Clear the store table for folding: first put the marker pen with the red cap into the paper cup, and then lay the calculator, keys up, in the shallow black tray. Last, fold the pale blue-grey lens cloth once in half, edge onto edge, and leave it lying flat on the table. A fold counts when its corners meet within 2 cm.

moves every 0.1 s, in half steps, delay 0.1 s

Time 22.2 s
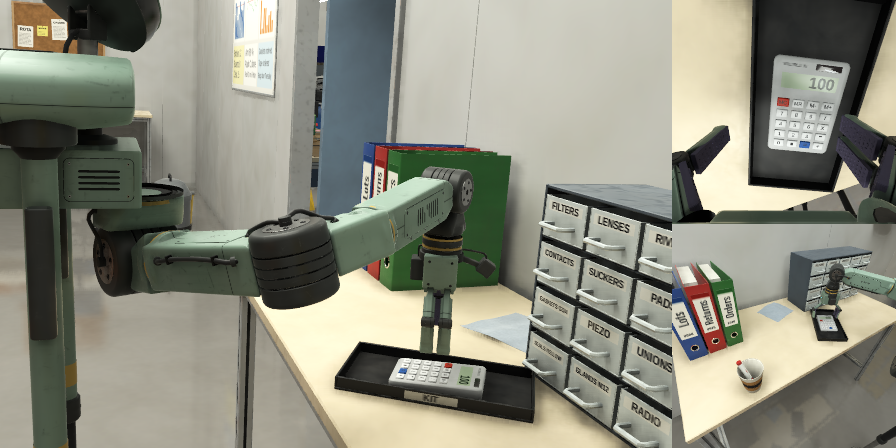C511 R547601521503600500488500401120e493553449

R523490607501452491500
R541494605501450491500
R558498599503452492500
R572504589503454492500
R581508579505458493500
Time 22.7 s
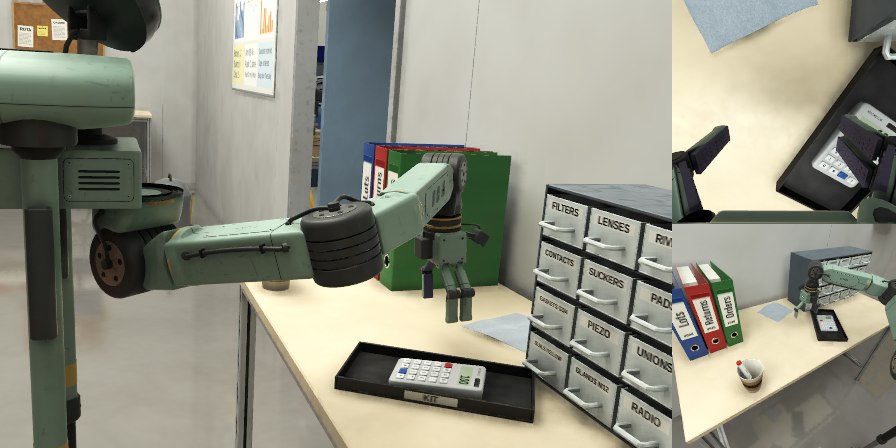C511 R558598552509600503536500407120e510552474

R591508569505466493500
R595510559503474495500
R603512555501480496500
R603512548501488496500
R593510538501494496500
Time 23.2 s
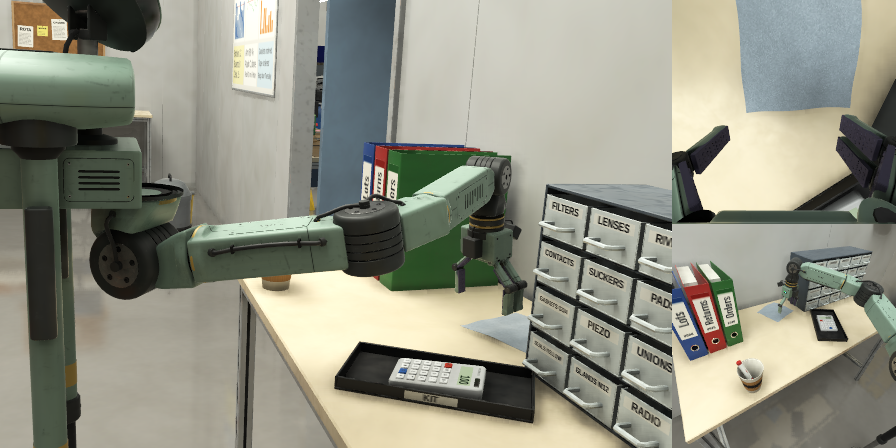C511 R583600570510599508560501420120e518556502

R580508529
R555508519
R536506511
R520502502
hold
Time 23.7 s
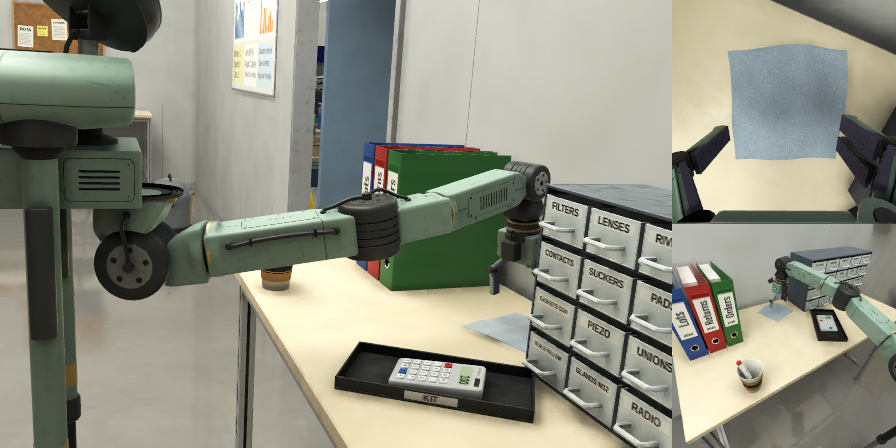C511 R599602576510599509562500421120e517557523

hold
R501500498500500500500
hold
hold
R498514499
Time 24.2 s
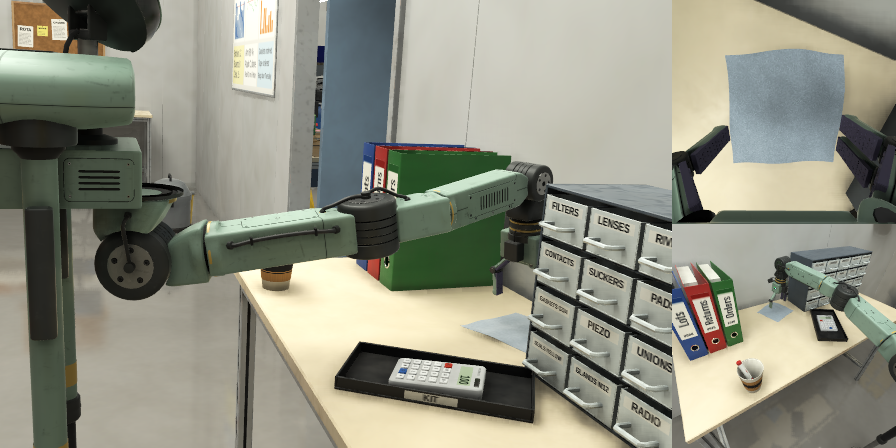C511 R599602576511599509562500421120e517557523

R497530498499500502500
R495548497
R494556498499500502500
R496548499
R498536499
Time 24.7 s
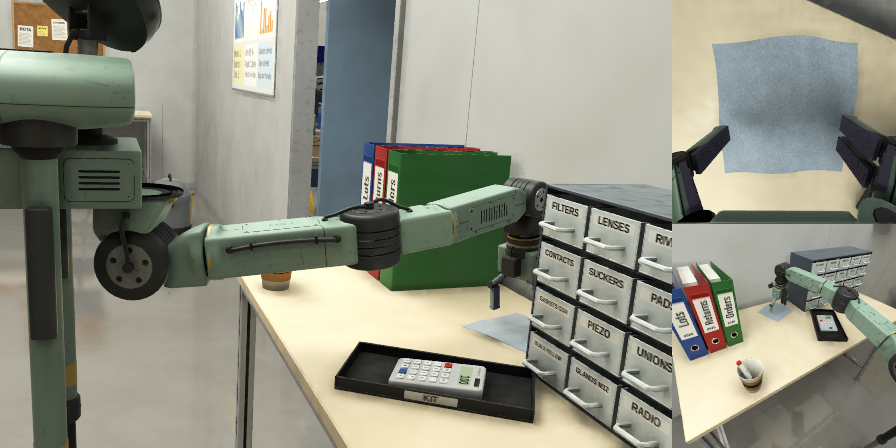C511 R598611576510599508562500421120e518561519

R500522500
R500516500
R500508500
hold
hold
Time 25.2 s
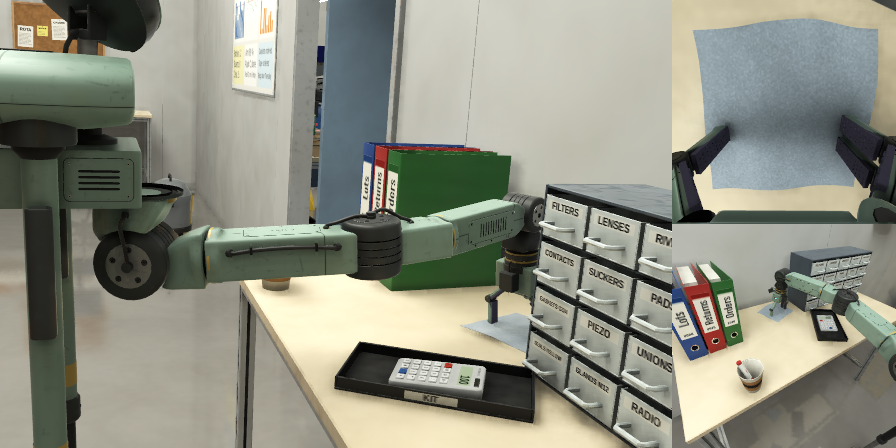C511 R598617575510599507562500421120e519564518

hold
hold
R499504502500500503490
R499506502500500503490
R500506500502500501490
R500506500502500501490
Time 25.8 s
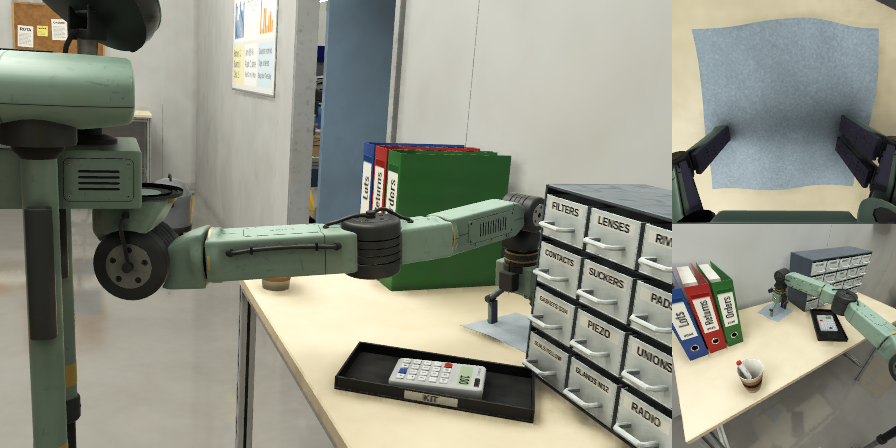C511 R598617576510599507562499421117e519564519

R500510500502500501490
R500512500502500501490
R501512498500500500490
R501512498500500500490
R502512501500500500490
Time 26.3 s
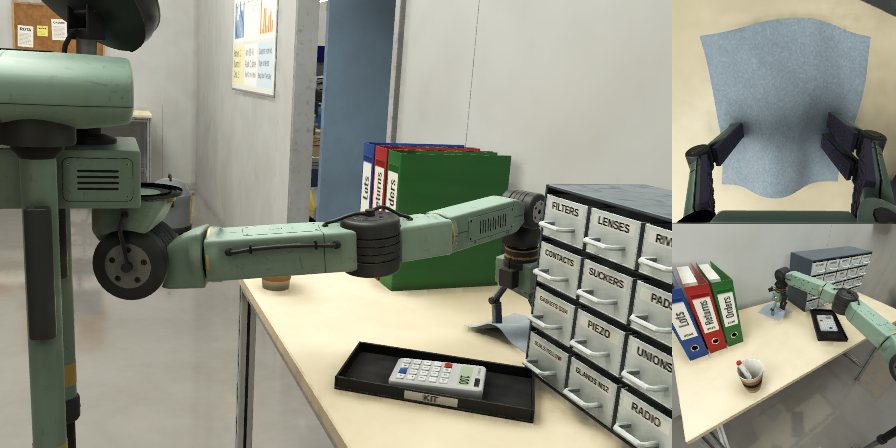C511 R597615575510599507562500422097e519563519

R502512501500500500490
R500512500500500500490
R500512500500500500490
R500510500499500502490
R500512500500500503490
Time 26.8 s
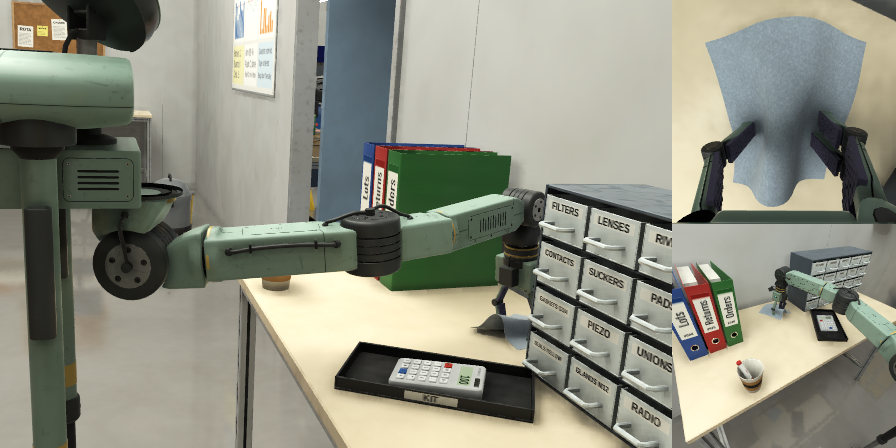C511 R597614575510599507562499422076e518563519

R502512501502500501490
R500510500500500500490
R500512500500500500490
R500510500502500501490
R500510500502500501490
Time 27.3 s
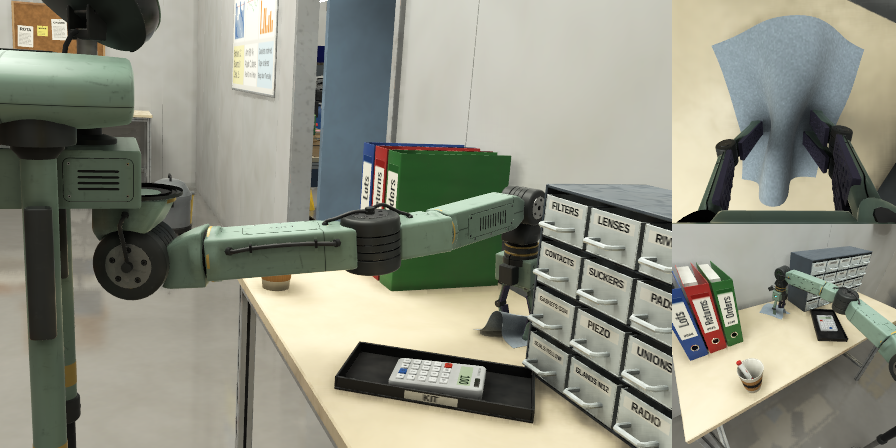C511 R597614575510599507562500422057e518562518

R502510501500500500490
R502510501500500500490
R500510500500500500490
R500510500500500500490
R502508501500500500490
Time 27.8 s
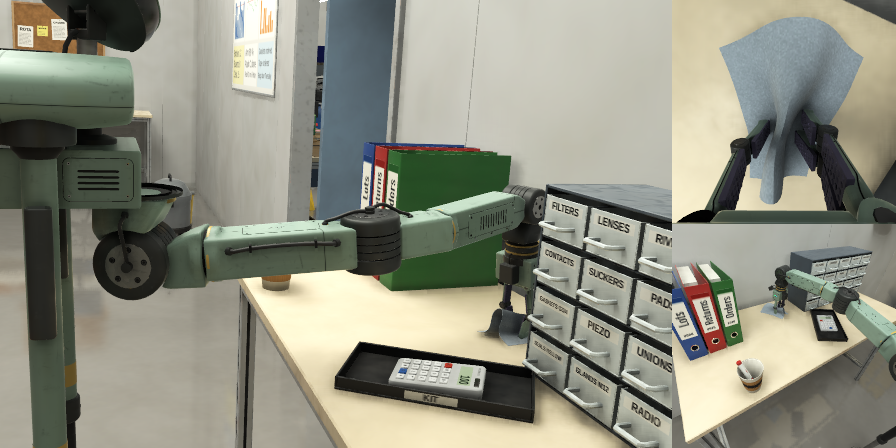C511 R597613575510599508562500422037e518562518

R502508501499500502490
R500508500500500500490
R500508500500500500490
hold
R500508503500500500497
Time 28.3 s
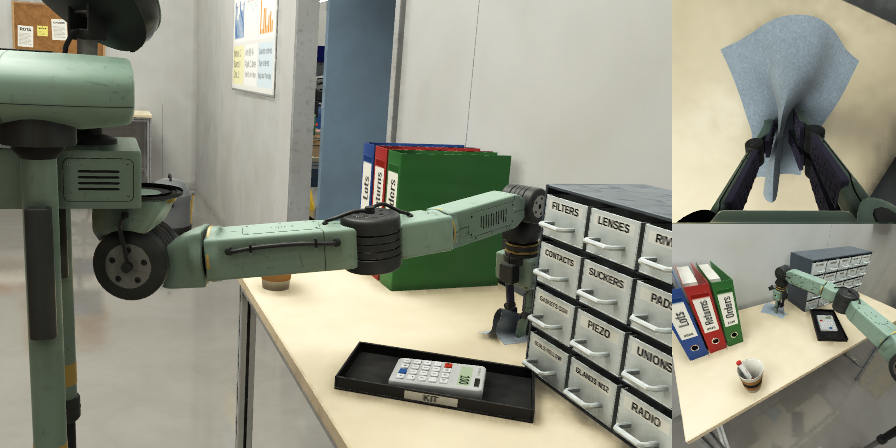C511 R597613575509599507562500422020e518562519

hold
R499506502
hold
hold
hold
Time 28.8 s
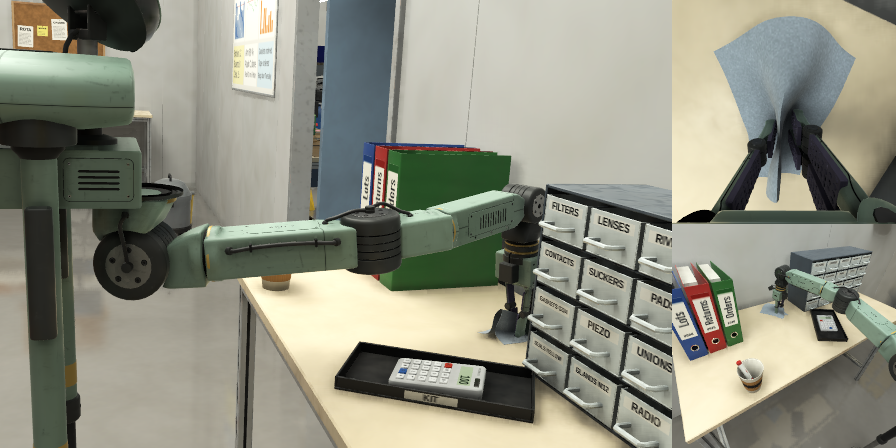C511 R597613575510599507562499422018e518562518

hold
hold
hold
hold
hold
hold
hold
R502506501
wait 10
R500506500502500501490
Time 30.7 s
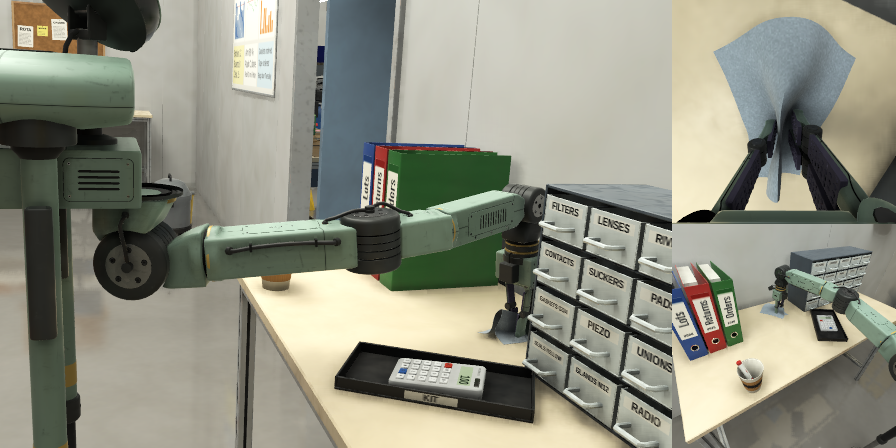C511 R597613575509599507562500421018e518562519

R500506500502500501490
R500506500500500500491
R502506501500500500493
R502506501500500500495
R500506500502500501495
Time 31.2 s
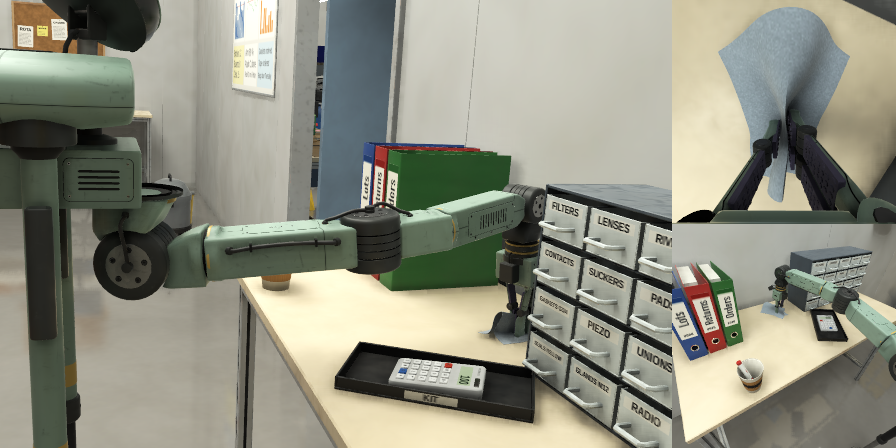C511 R597613575509599507562500421008e518562519

hold
hold
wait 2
R500502500500500500490
hold
hold
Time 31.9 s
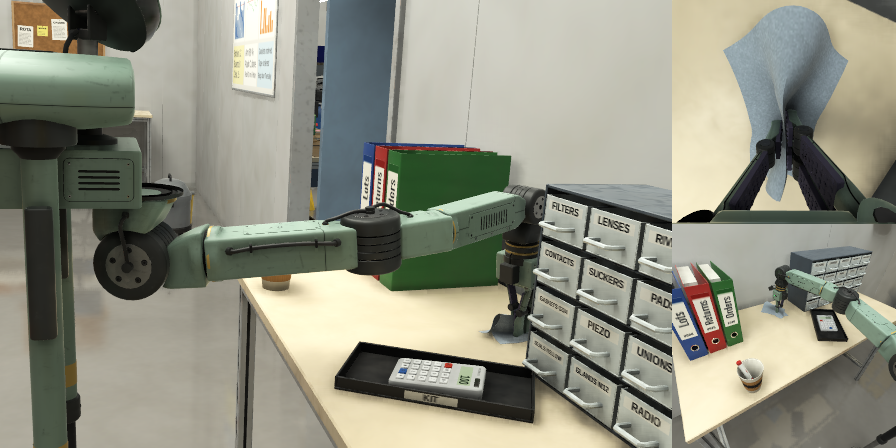C511 R597613575509599507562500421003e518562519

R502504501
R502498501
R500488500
R500472500
R500454500501502498500
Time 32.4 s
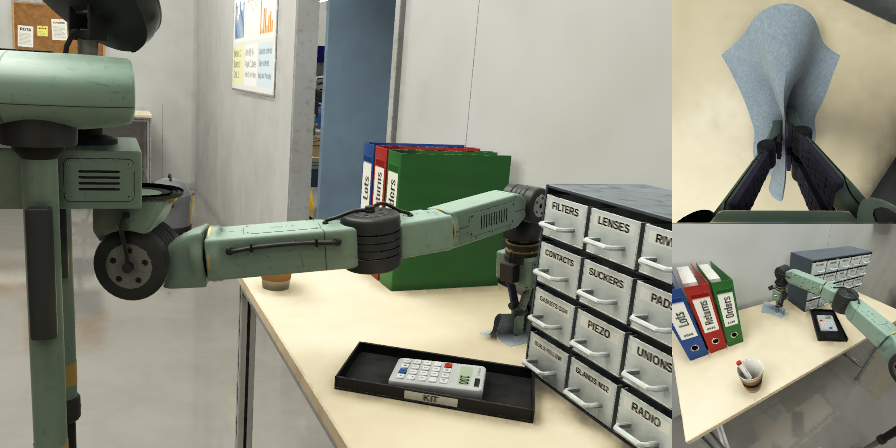C511 R597612575509599507562500421002e518561519

R498448499501508498500
R497458498503520500500
R495472497504532501500
R495484497507542500500
R493490495508550499500
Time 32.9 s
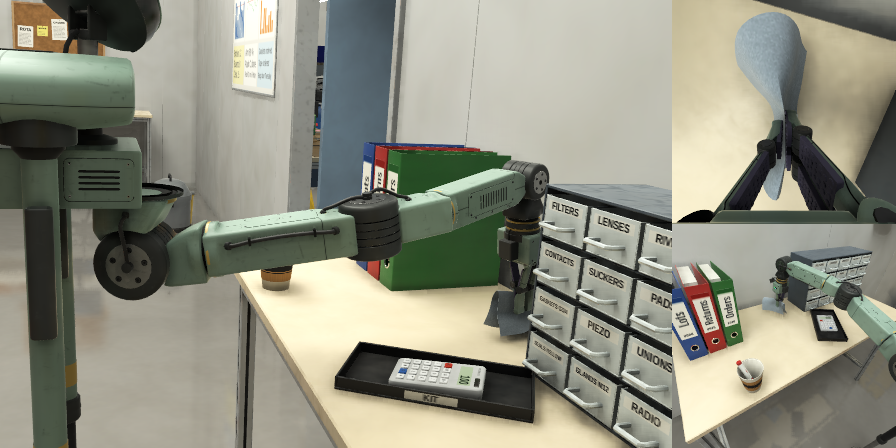C511 R596601575511599508546502411002e518556516

R492494494508552499500
R492494497510552500500
R493494495510552500500
R493494495508552499500
R493494495508552499500
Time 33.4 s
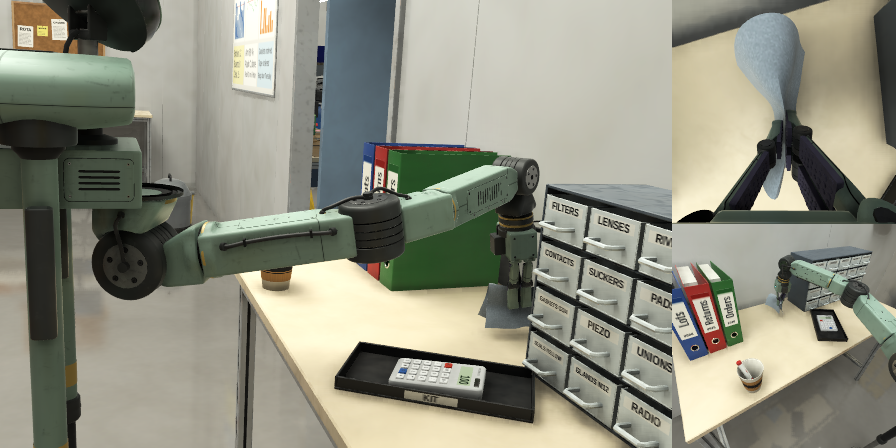C511 R595599573517598510499510400002e518554507

R493494495508552499500
R492494494508550499500
R492494494510552500500
R492494497510550500500
R493496495511550495500
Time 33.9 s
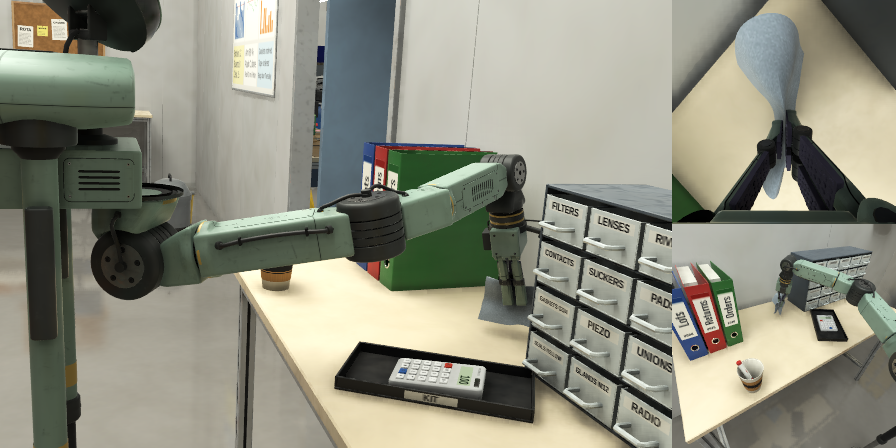C511 R592597572523597508452519414002e517552502

R493500495514546490500
R492506497520542485500
R494510498525540478500
R494512498526536474500
R491514499527534472500e488516440
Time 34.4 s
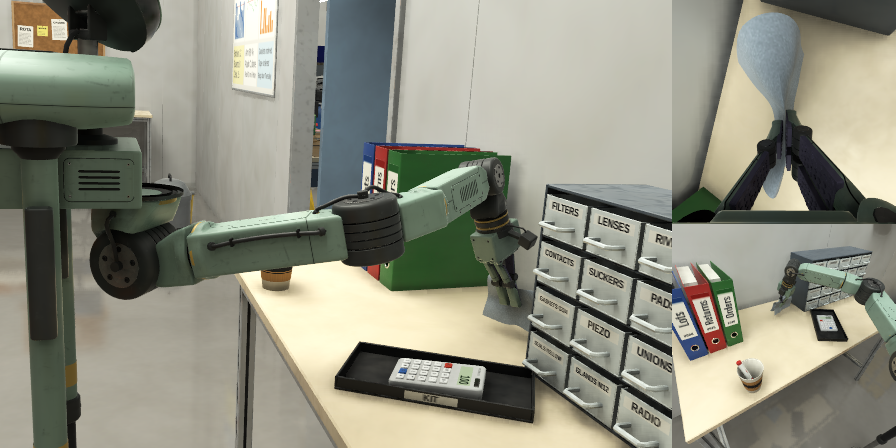C511 R591598571541591512427540445002e514552488

R491514499527534472500
R494514498527534472500
R491518499524530476500
R485526497519524477500
R481530496514516480500e498538479
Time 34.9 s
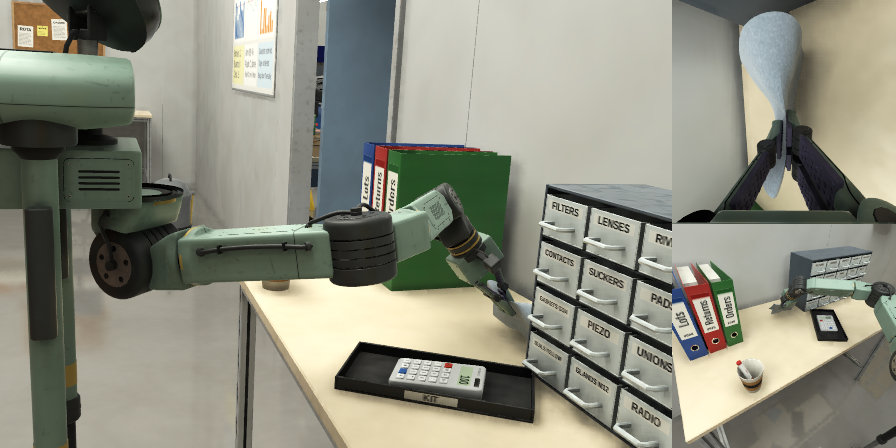C511 R588603571566573515429568480002e512557478

R476536496509508484500e498546479
R472534495504502491500
R470530494501500498500
R470524494498500510500
R476516493494500523500
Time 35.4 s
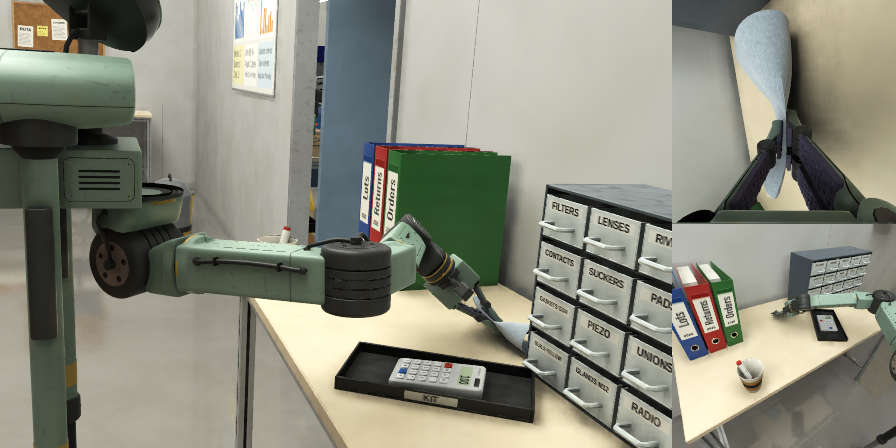C511 R581611570573567516435575488002e511565473

R483508496492500536500
R491504499491500545500
R497502500490500549500
R502502501490500552500
R504502501488500552500
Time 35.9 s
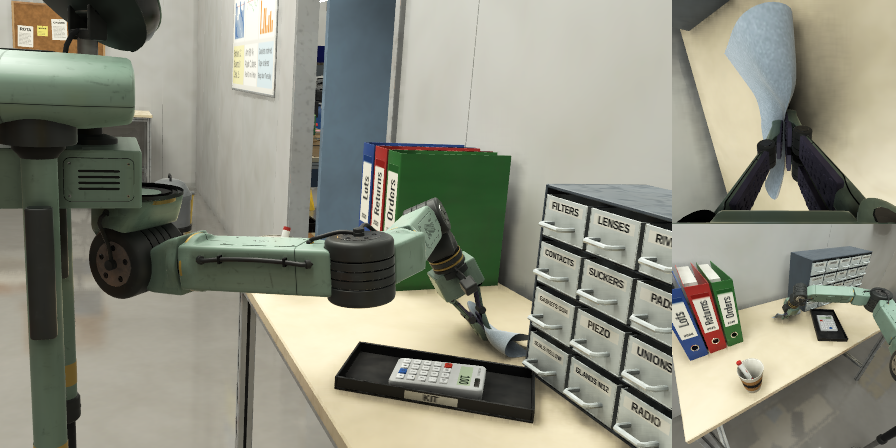C511 R578613569543590509412544483002e514562482

R506502502489500551500
R506504502491500548500
R506506502492500539500
R504506501493500527500
R503508502494500515500
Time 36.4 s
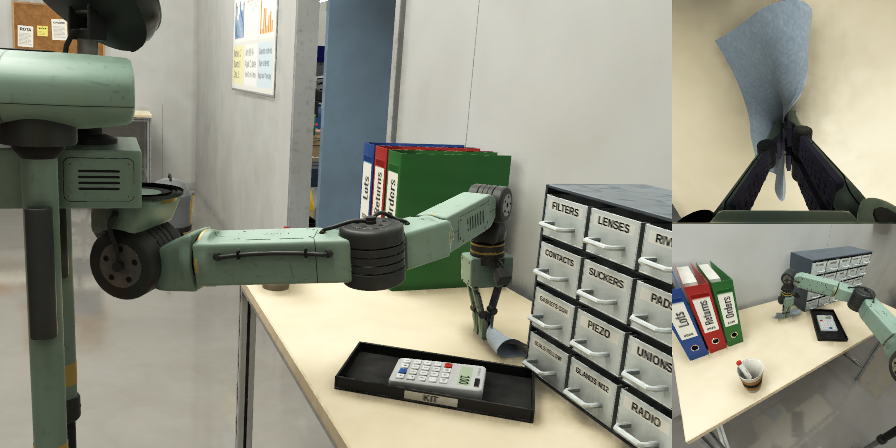C511 R579613569501600502402501480002e518562503

R503510500497500508500
hold
R501510498
hold
hold
R495508497498500499510
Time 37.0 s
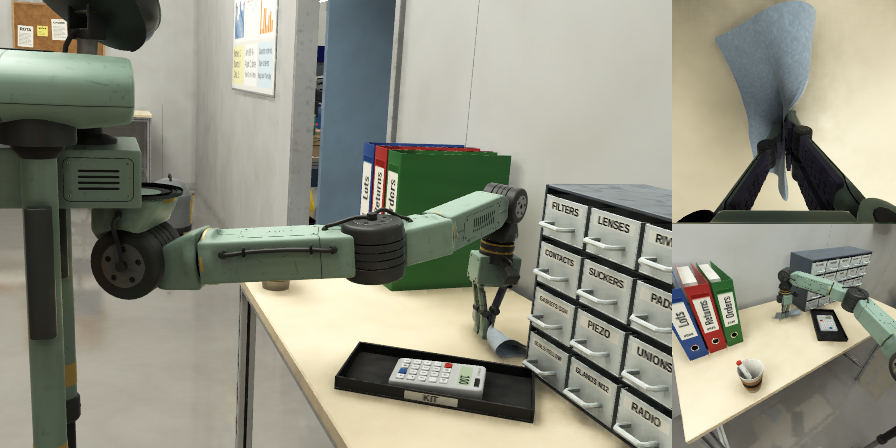C511 R579613569496600500402496480002e519562506

R491508496498500499523
R489508495
R486508495500502500530
R486508495
R487510494500500500527
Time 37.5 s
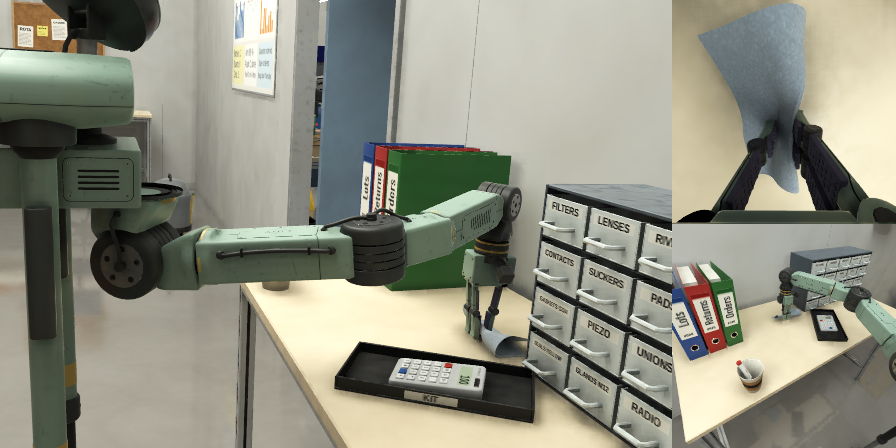C511 R576613569497600500402497480027e518562501

R489510495
R489510495499500502518
R488510496
R490510498
R495508497
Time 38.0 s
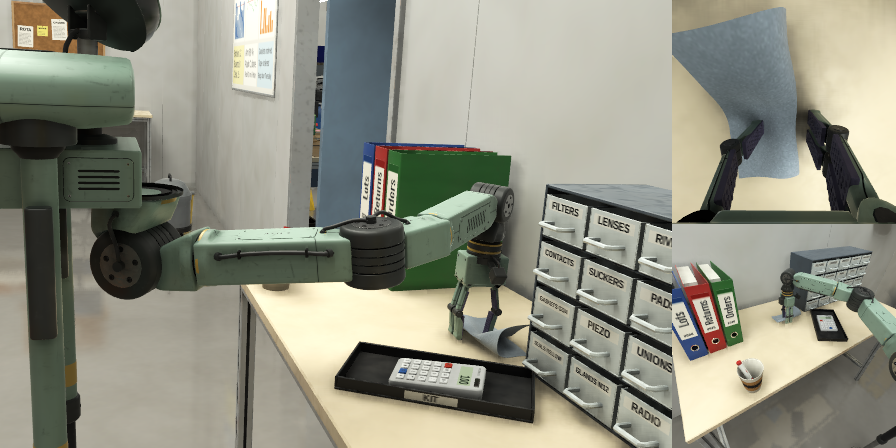C511 R573613568496600500402497479059e518562498

hold
hold
R495498497498502499500
R491488496500502497500
R488472496501500496500
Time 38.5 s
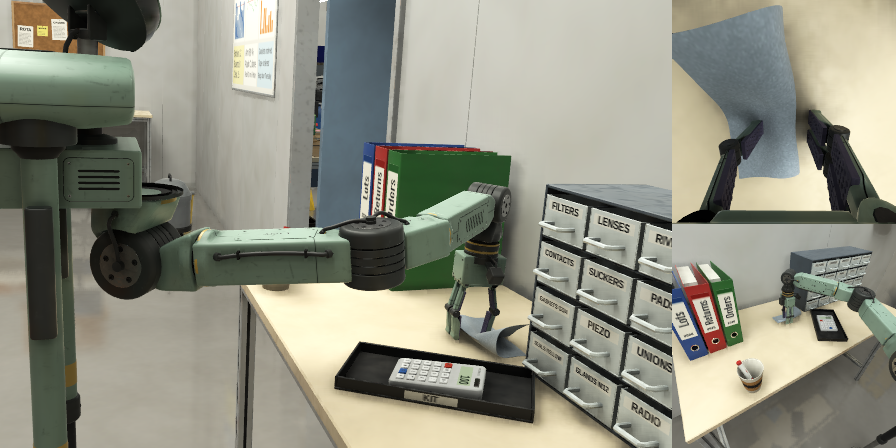C511 R571613568497600500402497480059e518561497

R483458496501500496496
R482454495501496496500
R486456492501490498500
R490462490500476500500
R489470488499462502500
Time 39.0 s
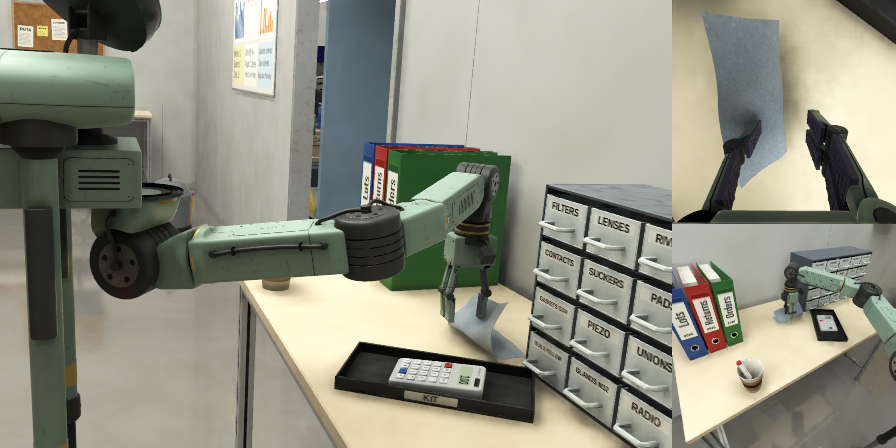C511 R567602566500600501403501474056e516555492

R493474485499454502500
R498478486500450500500
R504486488500448500500
R507496493500450500500
R511500495500450500500
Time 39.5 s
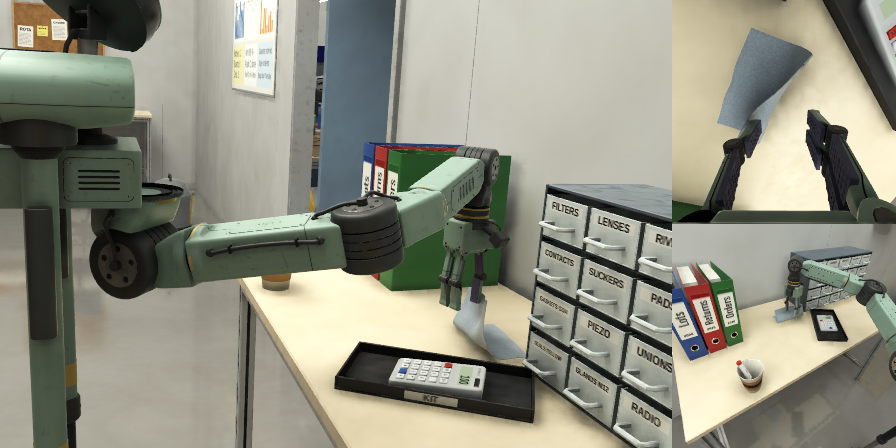C511 R567596563500600500425500434056e515554491

R511500495500448500500
R511498495500450500500
R512498494500448500500
R512500494500448500500
R509500494500450500500
